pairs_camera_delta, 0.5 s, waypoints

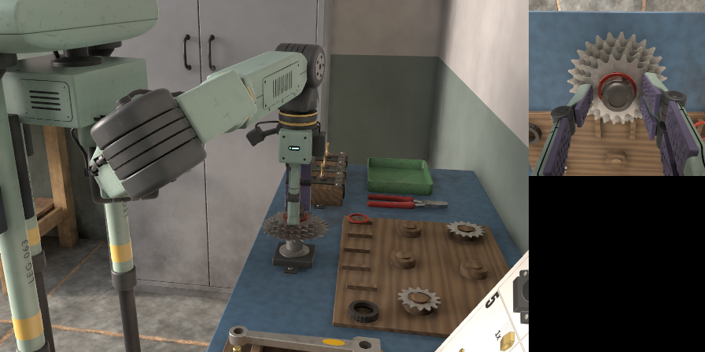R 55 55 936, 0 94 34, 18 -33 93, 51. Base. Camera 459, 0 -94 -34

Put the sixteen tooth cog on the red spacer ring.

position x=+15 y=-39 z=-9 grip=+27 | base forward=+0 left=+0 turn_left=+0.0
